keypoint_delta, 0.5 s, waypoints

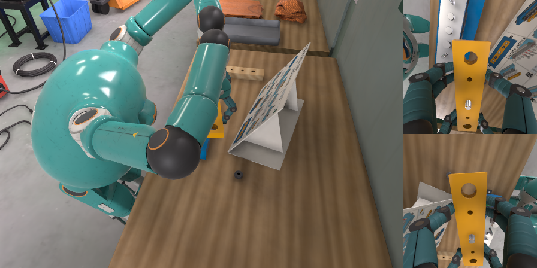R 28 558 610, 0 100 0, -100 0 -4, 47, tips 0 -32 145, 12 32 146, -12 32 146. L 22 557 743, 0 100 0, 100 0 3, 47, tips 0 33 145, 12 -32 146, -12 -32 147. Base. Camera 784, -1 71 70, 100 1 0

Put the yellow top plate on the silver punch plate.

R429506630485500489516500513t500533487i500472492m500472492 L457505628484501490515501513t500466487i500528492m500527492 B500500500
